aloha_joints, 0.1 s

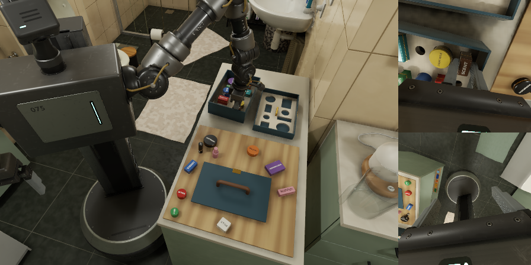R joints 131 19 -85 121 -84 43 -164, 371 -109 330, 0 0 -100, 0 -100 0, 110. L joints 24 134 -106 125 -12 6 -52, -3 624 59, 0 0 -100, 77 -63 0, 26. Torso joints 643. Camera 741 224 868, -62 18 -77, 28 96 0
[0.416, 2.344, -1.851, 2.176, -0.210, 0.102, -0.906, 0.24, 2.293, 0.339, -1.489, 2.110, -1.462, 0.747, -2.870, 1.00, 0.643]

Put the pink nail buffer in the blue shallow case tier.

[0.409, 2.360, -1.841, 2.181, -0.213, 0.114, -0.905, 0.24, 2.293, 0.340, -1.489, 2.110, -1.462, 0.746, -2.870, 1.00, 0.643]
